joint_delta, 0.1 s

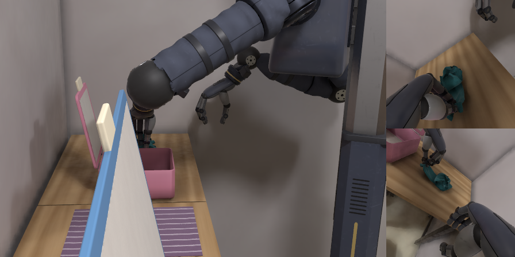R joints -19 24 -11 137 16 -75 6, 349 -179 84, 0 -1 -100, 94 35 -1, 38, tips 15 20 124, 21 73 125, 4 73 125, -12 74 121, -28 76 109. L joints 52 39 -82 104 47 -45 17, 472 56 55, 0 1 -100, -60 80 1, 0, tips 14 -41 126, 17 -53 126, 4 -52 126, -13 -47 122, -28 -49 109. Torso joints 736. Base. Camera -138 1306 510, 34 -90 -28, -94 -35 1

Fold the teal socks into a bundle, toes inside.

R500500500500500500500501t500500500i500500500m500501500r500500500l500500500 L510495501497513495492500t505470487i503518493m501508496r500500500l500500500 B500500500
